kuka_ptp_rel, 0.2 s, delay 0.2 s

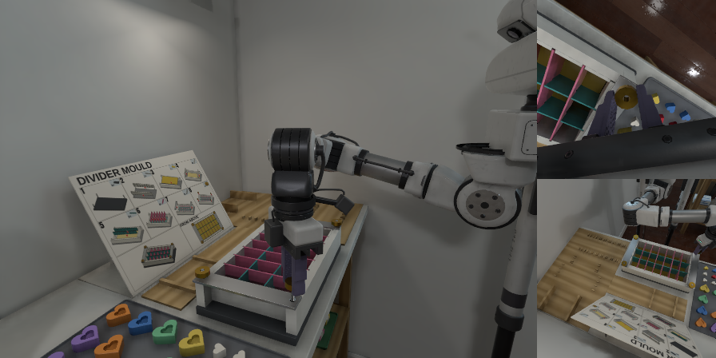R joints 15 100 -76 114 -75 98 -124, 555 297 110, 0 0 -100, -71 71 0, 27. Torso joints 579. Base. Camera 401 711 397, 42 -88 -24, -91 -42 -3

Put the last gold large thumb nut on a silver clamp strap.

PTP_REL {A1 -0.42, A2 0.02, A3 -0.36, A4 -0.79, A5 0.90, A6 0.72, A7 -0.25}
GRIP(21.3)
